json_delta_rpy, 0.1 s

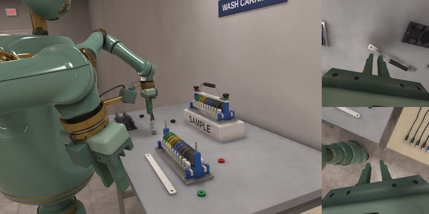R 329 -317 202, 14 27 -95, 88 -48 0, 26. L 276 473 116, 0 0 -100, -43 90 0, 14. Base. Camera 466 -705 434, -11 96 -24, 99 9 -8

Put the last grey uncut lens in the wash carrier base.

{"left": {"position": {"x": -19.9, "y": 16.6, "z": 0.8}}}
